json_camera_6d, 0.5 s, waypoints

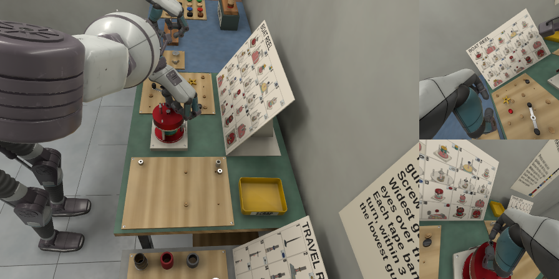R -92 -80 850, -8 62 78, 80 50 -32, 8, tips 24 38 133, 27 79 135, 9 54 92. L -147 -377 975, -8 62 78, -99 0 -11, 13, tips 24 -35 134, 26 -81 135, 9 -54 93. Base. Camera 728, 8 -62 -78
{"right": {"position": [-0.092, -0.080, 0.850], "rotation": [0.591, -0.598, 0.541, 0.803, 0.502, -0.322], "gripper": 0.008, "thumb": [0.024, 0.038, 0.133], "index": [0.027, 0.079, 0.135], "middle": [0.009, 0.054, 0.092]}, "left": {"position": [-0.147, -0.377, 0.975], "rotation": [0.069, 0.782, -0.620, -0.994, 0.002, -0.108], "gripper": 0.013, "thumb": [0.024, -0.035, 0.134], "index": [0.026, -0.081, 0.135], "middle": [0.009, -0.054, 0.093]}, "base": [0.000, 0.000, 0.000]}

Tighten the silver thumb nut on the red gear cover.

{"right": {"position": [-0.092, -0.081, 0.850], "rotation": [0.591, -0.600, 0.539, 0.803, 0.504, -0.320], "gripper": 0.005, "thumb": [0.025, 0.042, 0.132], "index": [0.027, 0.074, 0.134], "middle": [0.009, 0.054, 0.092]}, "left": {"position": [-0.146, -0.377, 0.976], "rotation": [0.069, 0.782, -0.620, -0.994, 0.002, -0.108], "gripper": 0.013, "thumb": [0.024, -0.034, 0.133], "index": [0.026, -0.082, 0.135], "middle": [0.009, -0.054, 0.092]}, "base": [0.000, 0.000, 0.000]}
